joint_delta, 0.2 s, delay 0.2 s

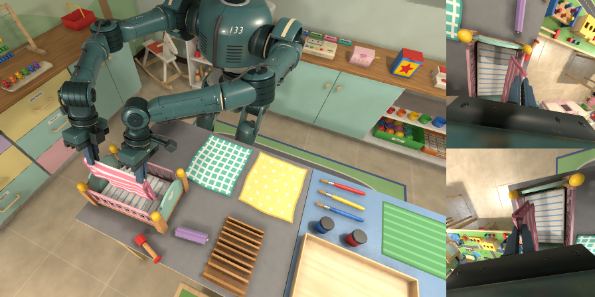R joints 94 16 -91 55 83 -76 -60, 668 -115 259, 33 5 -94, -93 -16 -33, 7. L joints 101 7 -105 57 -90 75 -30, 640 49 259, 33 5 -94, 93 16 33, 4. Torso joints 447. Base. Camera 806 393 846, -52 -27 -81, -50 86 4

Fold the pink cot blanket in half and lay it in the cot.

R449420505335487552420499 L436452491373488455434496 B500500500
